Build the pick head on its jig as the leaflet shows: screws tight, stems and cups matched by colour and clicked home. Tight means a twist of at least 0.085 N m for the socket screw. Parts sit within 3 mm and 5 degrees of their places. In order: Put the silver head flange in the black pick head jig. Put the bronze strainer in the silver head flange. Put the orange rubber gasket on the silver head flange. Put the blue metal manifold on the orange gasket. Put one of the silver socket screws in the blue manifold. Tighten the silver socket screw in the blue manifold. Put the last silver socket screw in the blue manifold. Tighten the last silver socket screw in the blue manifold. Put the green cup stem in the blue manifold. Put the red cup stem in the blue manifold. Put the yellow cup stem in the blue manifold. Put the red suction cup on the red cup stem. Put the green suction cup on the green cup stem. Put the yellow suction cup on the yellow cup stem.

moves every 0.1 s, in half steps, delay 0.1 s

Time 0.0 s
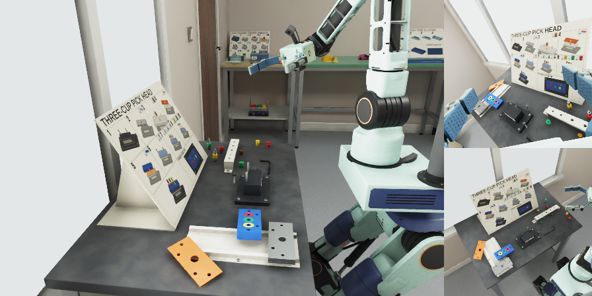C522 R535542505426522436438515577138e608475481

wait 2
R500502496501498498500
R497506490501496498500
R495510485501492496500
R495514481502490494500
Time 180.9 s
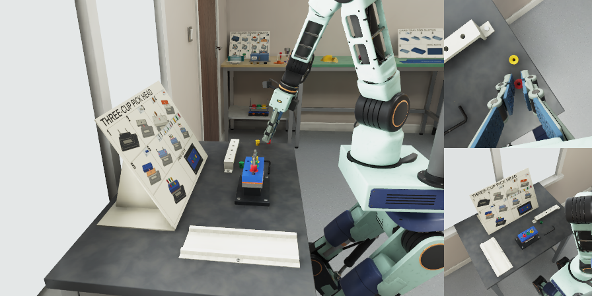C522 R542603533471594515546500589015e575483455

R498478499
R499490502
hold
R500500500
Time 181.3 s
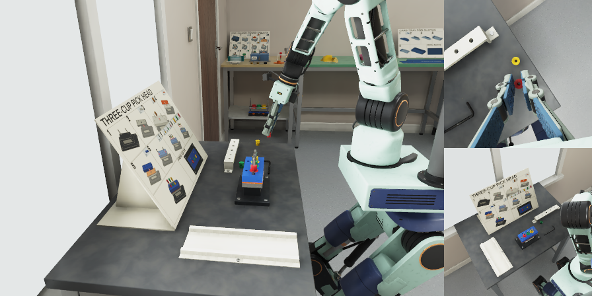C522 R542598533471595515546500589015e576484450

hold
hold
R496476483501494498500
R493448465501488498500
R488426445499484497500
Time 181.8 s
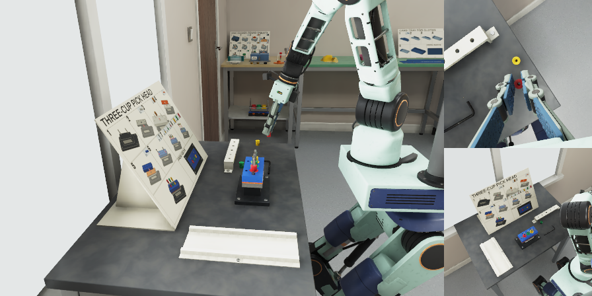C522 R542596532471595514544500590015e576484448

R484418438499480497500
R481420425498474495500
R479432414497470497500
R476452404497468497500e543522437
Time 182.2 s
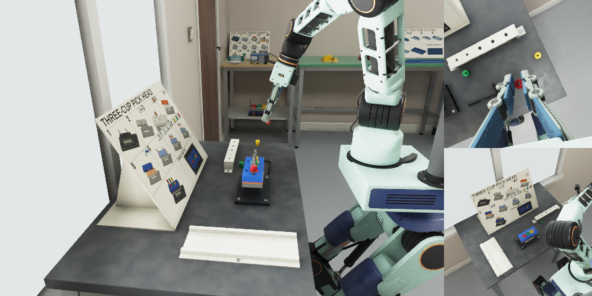C522 R538579518471595511531499595015e580491428

R475470395497464497500e548520446
R473486390496462499500e550520451
R472496387496462499500e551520458
R473500386497462501500e554518463
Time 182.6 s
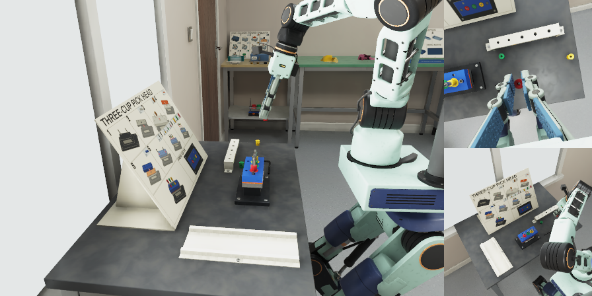C522 R533572496471596503506499600015e589496415

R472502387497462501500e551516469
R474506388497462501500e548512476
R472510387497464503500e545512484
R472516387497464503500e544508488
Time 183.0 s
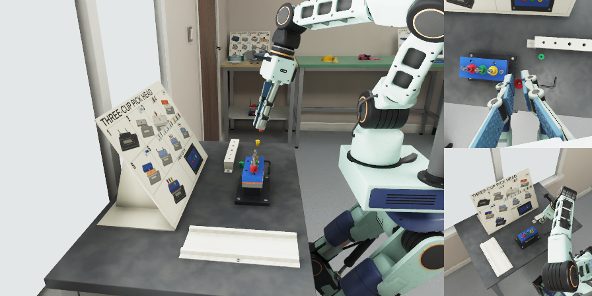C522 R527572472472596494478499598015e601501407

R474522393497464503500e536506491
R478524409496468505500
R483522430496476505500
R490512461499486504500
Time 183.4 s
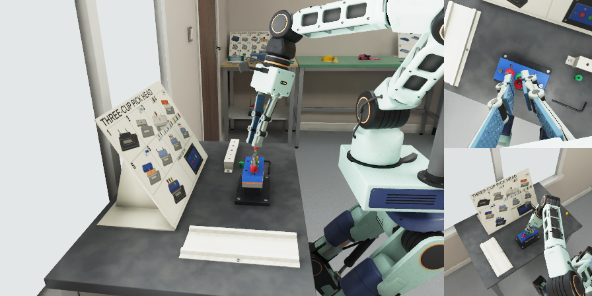C522 R521576450472595486454500589015e609503404

R497504486
hold
hold
hold
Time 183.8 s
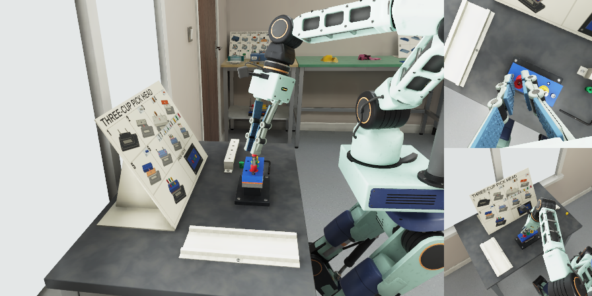C522 R520578445472594483449500586015e610503404

hold
R497504501
R497508501
R498512499
R500512500
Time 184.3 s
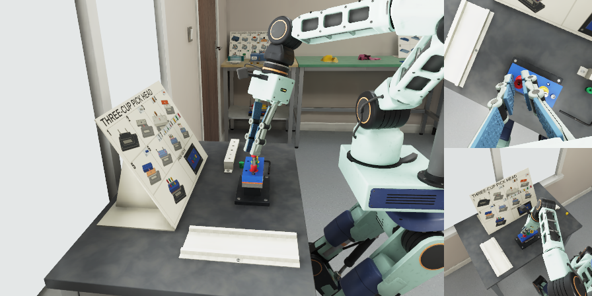C522 R520579445472595483449500586015e610503404

hold
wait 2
R500500500
R500498500
hold
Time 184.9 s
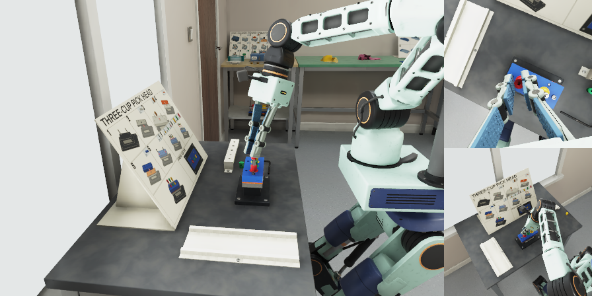C522 R520580445472594483449500586015e609503404

R503500499
R501504498
R501508498
hold
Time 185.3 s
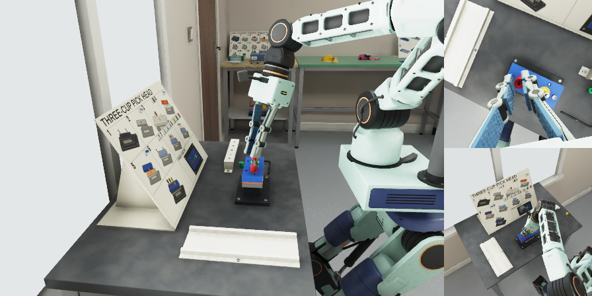C522 R520580444472594483449500586015e610503404

hold
hold
R500506500
R500510500
hold
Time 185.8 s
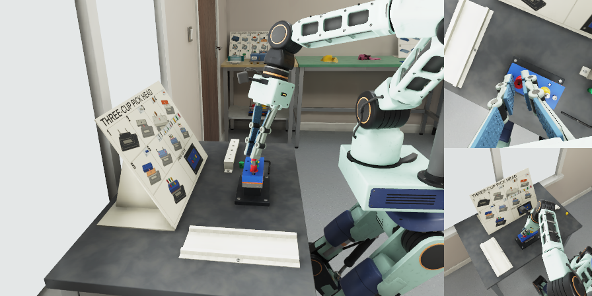C522 R520581444472594483449500586015e609503404

hold
R500504500
R500498500
hold
R500496500
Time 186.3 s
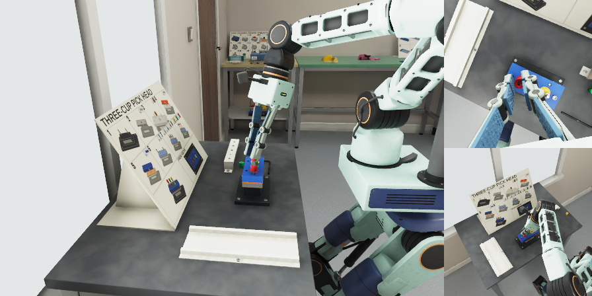C522 R520581444472594483449500586015e609503404

hold
hold
R500496500500500500514
R500496500500500500509
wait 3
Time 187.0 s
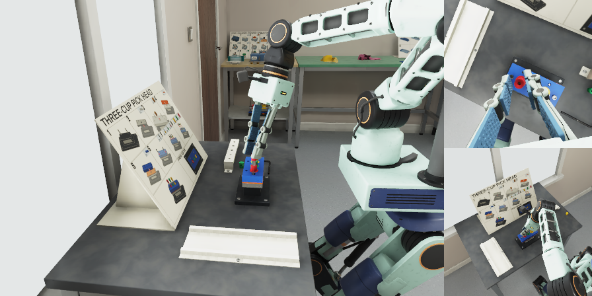C522 R520580444472594483449500586024e609503404

hold
R500472504501502498500
R500448517500506496505
R493458555503516488500
R485484595504526480500
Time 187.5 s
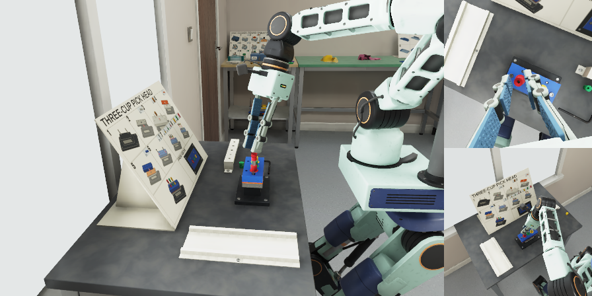C522 R520575446473595484451501587024e609502404

R482508614503532475500
R487524613505534476500
R488546605508532480500
R489566591509526482500
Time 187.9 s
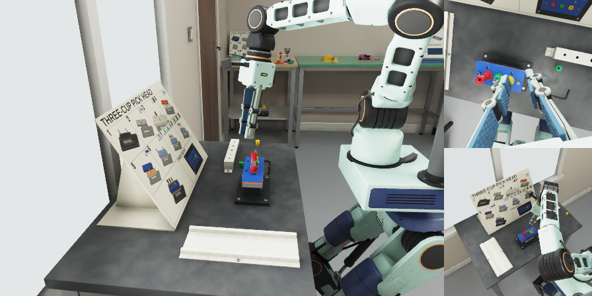C522 R517575468486599491472505596029e588499412

R490586578508522486503
R491596561506518490503
R496588548507516492497
R497568535507512494500
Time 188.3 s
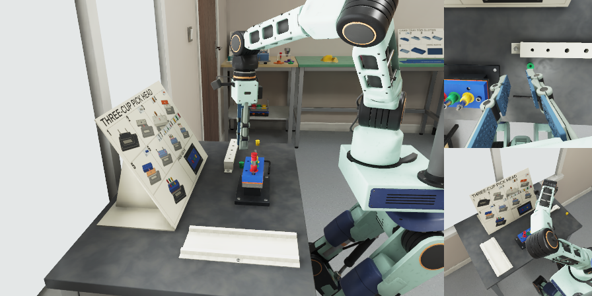C522 R515592485498600497489503599032e568504418

R499540519
hold
hold
hold
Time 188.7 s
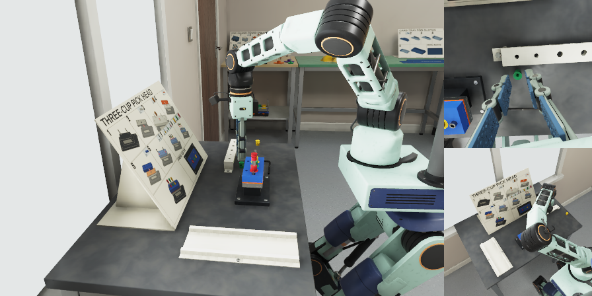C522 R515602490501600499494501600028e561508420

hold
hold
R500514500
R499526502
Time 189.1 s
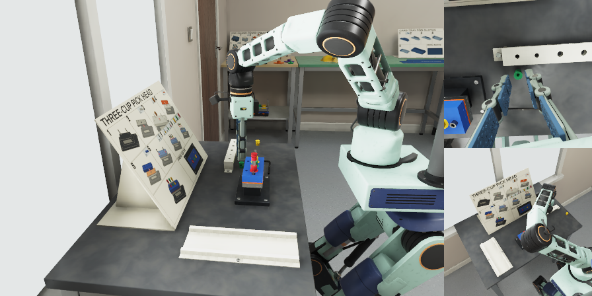C522 R515602490500600500494500600028e561508419

R499530502
R502526501e491514496
R502518501
R500510500
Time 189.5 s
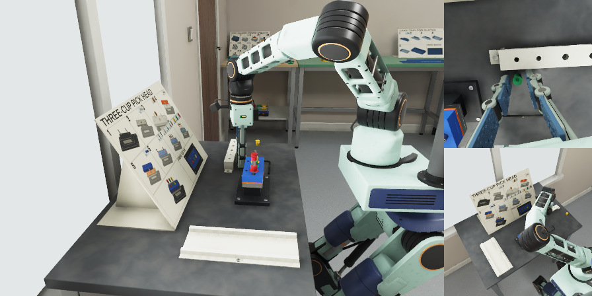C522 R515608490500600500494500600028e559510419

hold
hold
R500500500500500500472
hold
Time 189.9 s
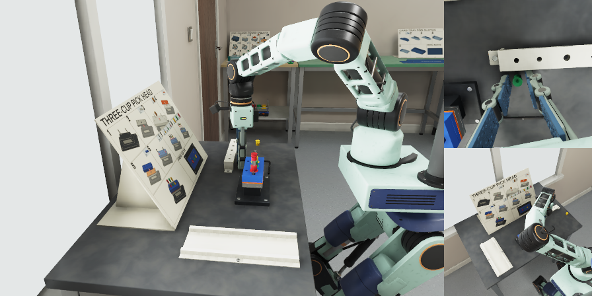C522 R515609490500600500494500600028e558511419

hold
hold
hold
hold
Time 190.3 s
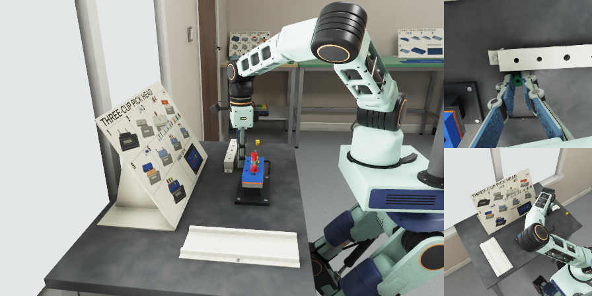C522 R515609490500600500494500600014e558511419

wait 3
R500494500
R500486500
R500472500
R500460500
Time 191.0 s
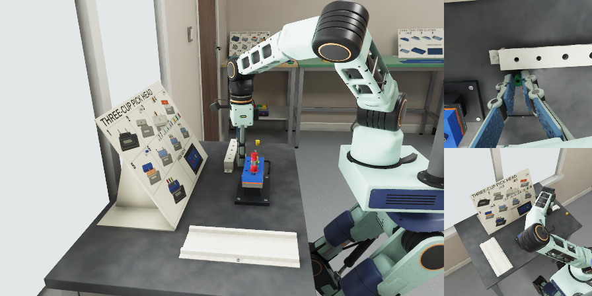C522 R515607490500600500494500600014e559510419

R500458500
R500468500
R500484500
R500496500
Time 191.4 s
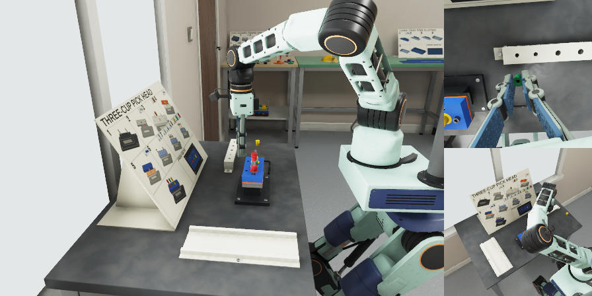C522 R515599490500600500494500600014e562508419

hold
R500500500
R501496498
R503470488500492500500
R503442475500480500500
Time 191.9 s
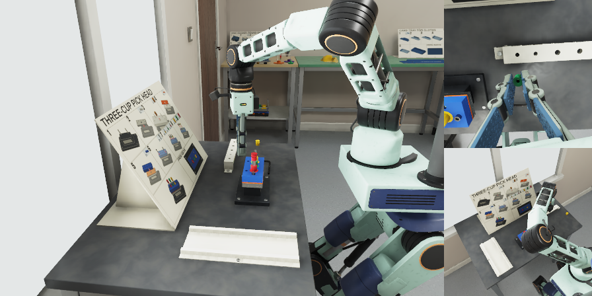C522 R515598490500600500494500600014e563507419

R506418464500470500500e553472487
R509408452500462500500
R513422430501444498500
R517448410499428497500
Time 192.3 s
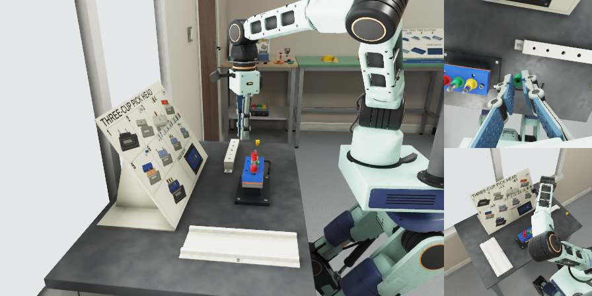C522 R516580481499600500468499595014e574501417

R517478395498420499500
R517500393498418499500
R518512406498426499500
R514516428498442499500
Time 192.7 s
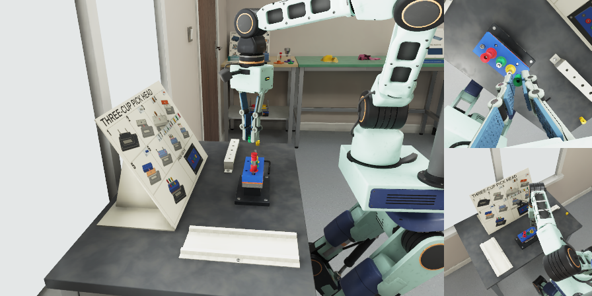C522 R520576458500600500420500561014e594496414

R507510462498468499500
hold
R498500499
R500500500
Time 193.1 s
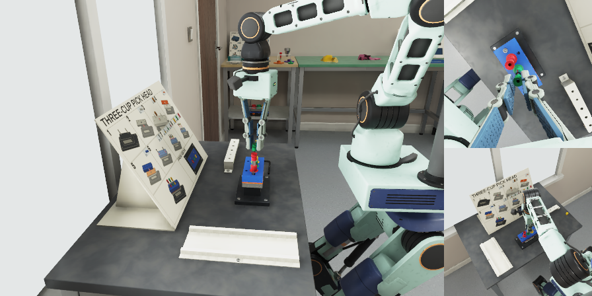C522 R521578451500600500410500543014e600494415

hold
R500504500
R500508500
R500510500
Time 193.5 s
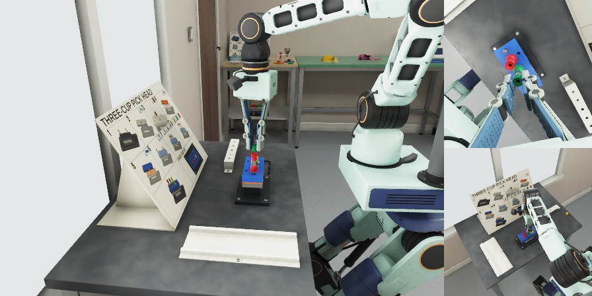C522 R521579451500600500410501543014e600494415

R500510500
R500510500
R500510500
hold
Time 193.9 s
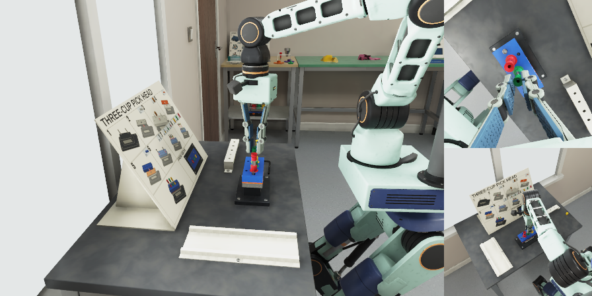C522 R521581451500600500410501544014e599494414

hold
hold
R500508500
R500514500
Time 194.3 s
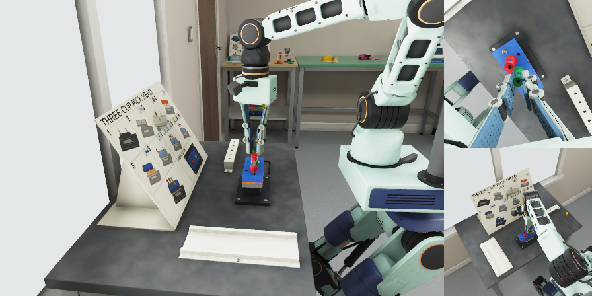C522 R521581451500600500410500544014e599494414

R500510500
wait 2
R500504500
R500498500
hold
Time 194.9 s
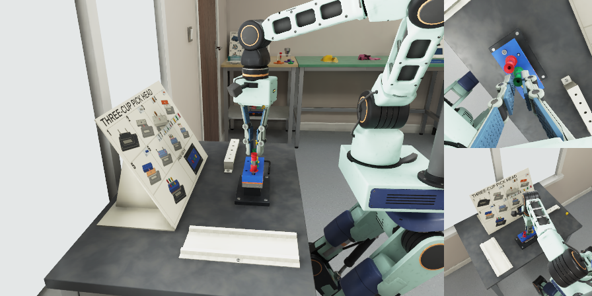C522 R521582451500600500410500544014e599495414

hold
R500498500500500500514
R500498500500500500510
R500498500
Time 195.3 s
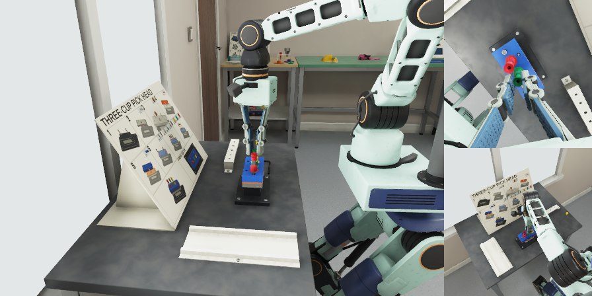C522 R521582451501600500410501544016e599495414

hold
hold
hold
R500472504
R502446516
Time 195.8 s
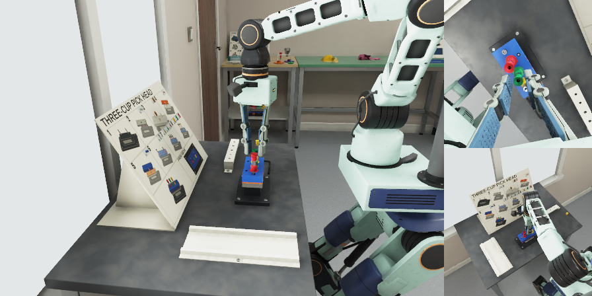C522 R521582451501600500410501544025e599494414

R507456552497500503500
R509480590492500503500
R513496611490500503500
R515502612492500503504
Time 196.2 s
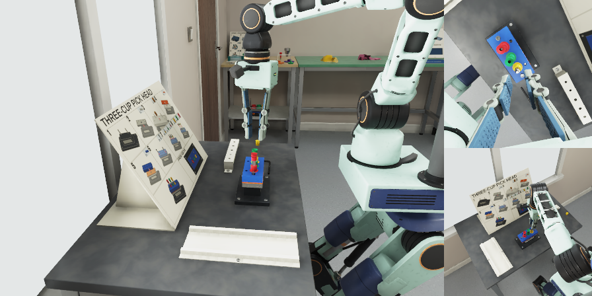C522 R522573462499600497410500544025e599490421

R513506611493500506500
R515510612494500504500
R513514611494500504500
R513516607494500504505e484472604
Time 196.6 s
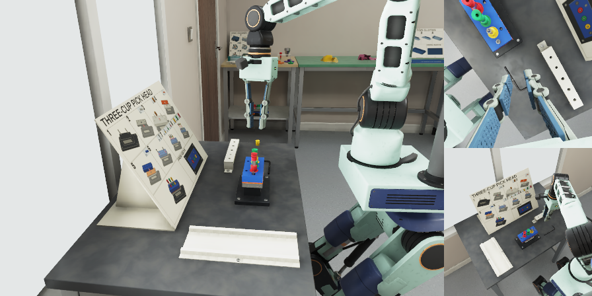C522 R526575487496599490410501543025e593482438

R512520593495500502505e498474607
R508524581497502503500e486488578
R506528571498502506497e451508532
R505538573497500503500e416524509
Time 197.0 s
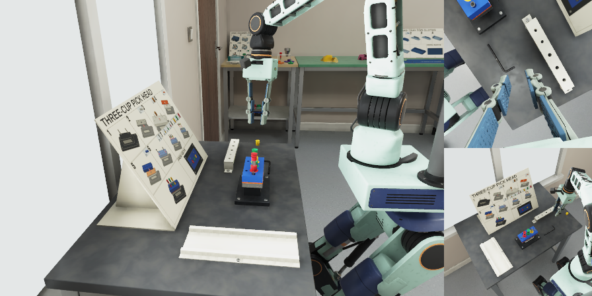C522 R529579507494599484410501544030e590477459

R508548577497500503500e407532521
R509556579497502503500e414534541
R510566582496502505500e416538559
R509566575496500505500
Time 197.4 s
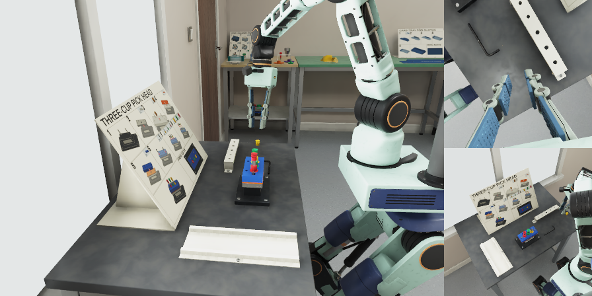C522 R531589523492598481410501544027e571484465

R509556564499500504504
R506536543
R502514516
R499502502502502501497
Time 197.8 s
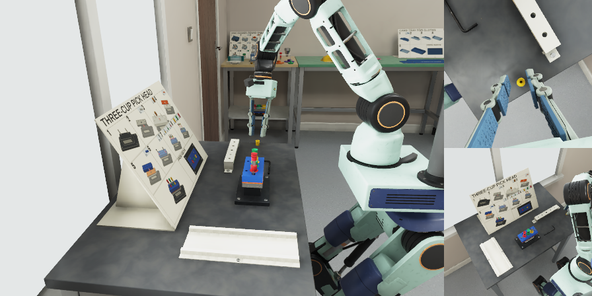C522 R533601537490597478410501544031e558491477

hold
R500500500500500500500
hold
hold
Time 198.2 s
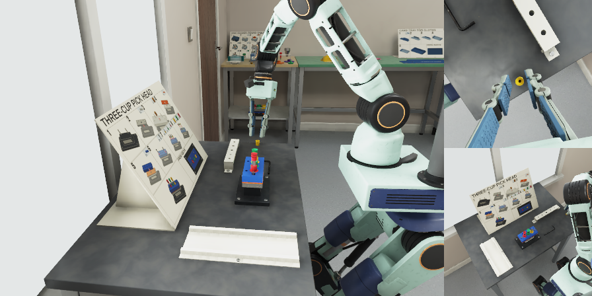C522 R533601537489597478410500544028e558491477

R501512503
R501526503
R501532503
R500528500
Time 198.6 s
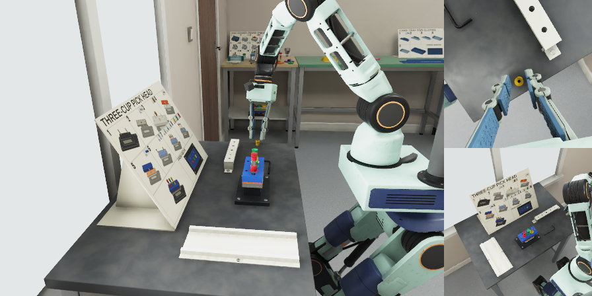C522 R533605537490597478410500544028e557492478

R500518500
R500508500
R500502500
hold
